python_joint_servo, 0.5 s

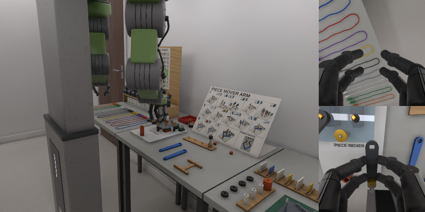R joints -47 -11 61 53 133 130 -93, 369 114 106, 0 0 -100, 6 -100 0, 12, tips 18 -13 146, 18 14 146, -18 13 146, -18 -14 146. L joints 66 -20 72 66 107 163 16, 236 550 195, 0 0 -100, -91 42 0, 30, tips 18 23 147, 18 -23 147, -18 -23 146, -18 23 147. Torso joints 764. Base. Camera -314 -778 480, 59 76 -25, 79 -61 2
right.servo_j([-0.823, -0.199, 1.066, 0.933, 2.325, 2.263, -1.624])
right.gripper.move(0.012)
right.move_thumb(0.018, -0.013, 0.146)
right.move_index(0.018, 0.014, 0.146)
right.move_middle(-0.018, 0.013, 0.146)
right.move_ring(-0.018, -0.014, 0.146)
left.servo_j([1.154, -0.351, 1.255, 1.153, 1.867, 2.838, 0.275])
left.gripper.move(0.030)
left.move_thumb(0.018, 0.023, 0.147)
left.move_index(0.018, -0.023, 0.147)
left.move_middle(-0.018, -0.023, 0.146)
left.move_ring(-0.018, 0.023, 0.147)
torso.move(0.764)
base.move(0.000, 0.000, 0.000)

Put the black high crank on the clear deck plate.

right.servo_j([-0.744, -0.014, 1.037, 0.700, 2.414, 2.127, -2.356])
right.gripper.move(0.000)
right.move_thumb(0.018, 0.009, 0.135)
right.move_index(0.018, -0.018, 0.129)
right.move_middle(-0.018, -0.018, 0.129)
right.move_ring(-0.018, 0.015, 0.130)
left.servo_j([1.156, -0.353, 1.258, 1.153, 1.866, 2.838, 0.273])
left.move_thumb(0.018, 0.023, 0.146)
